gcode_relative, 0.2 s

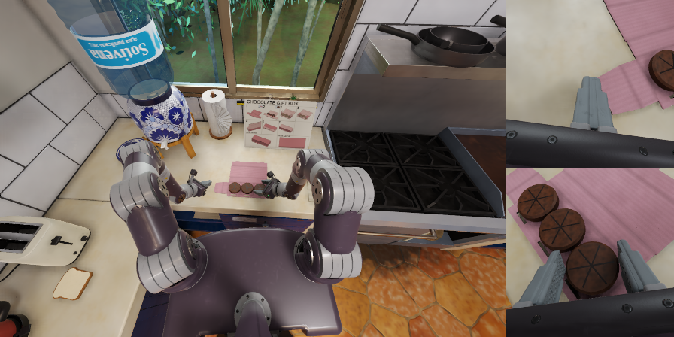R 437 -60 35, 45 59 -67, 80 -61 1, 65. L 470 222 41, 61 -43 -67, -58 -81 0, 0. Base. Camera 14 -2 864, 55 -2 -83, -4 -100 0

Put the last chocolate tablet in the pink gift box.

T1 G91 G1 X-0.3 Y-0.2 Z-2.2 A0.0 B0.0 C0.0 S78.3
